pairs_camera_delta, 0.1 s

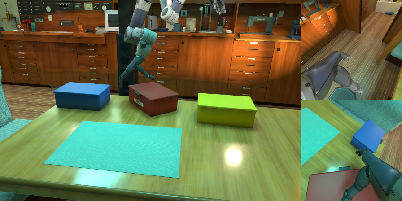R -66 -79 1170, 27 95 14, -96 26 10, 96, tips 15 -36 106, 21 130 107, 4 130 108, -13 131 104, -31 125 83. L 421 -557 1445, 14 99 -7, -69 5 -72, 96, tips 15 12 123, 21 -106 124, 4 -106 125, -13 -107 122, -28 -104 102. Camera 1194, 1 -93 -36

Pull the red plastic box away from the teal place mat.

R: position x=+3 y=+31 z=+11 rotation rx=+0.0 ry=+0.1 rz=+0.0 thumb thumb_x=-1 thumb_y=+0 thumb_z=+0 index index_x=+0 index_y=+0 index_z=+0 middle middle_x=+0 middle_y=+0 middle_z=+1 little little_x=+0 little_y=+1 little_z=+0 | L: position x=+0 y=+0 z=+0 rotation rx=+0.0 ry=+0.0 rz=+0.0
